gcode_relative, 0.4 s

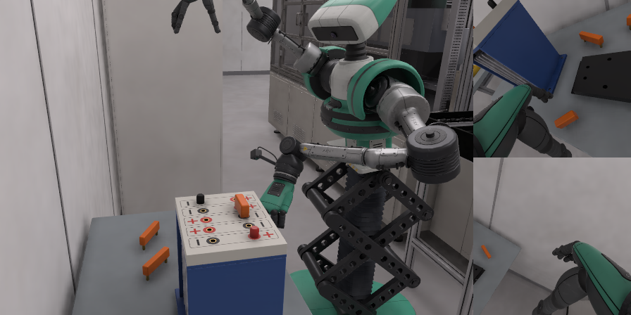R 544 -18 553, 0 0 -100, 100 0 0, 96, tips 15 -12 123, 21 106 124, 4 106 125, -13 107 122, -28 104 102. L 400 336 77, 0 0 -100, -65 -76 0, 96, tips 15 11 123, 23 -102 125, 6 -102 125, -10 -40 66, -22 -39 59. Base. Camera 622 1217 607, -15 -93 -34, -99 15 1

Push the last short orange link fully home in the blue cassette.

T2 G91 G1 X1.5 Y-0.2 Z-2.4 A0.0 B0.0 C0.0 S89.5
T2 M100 (thumb) 0.0 -11.3 1.1
T2 M100 (index) 1.0 8.4 1.2
T2 M100 (middle) -0.3 6.9 -0.2
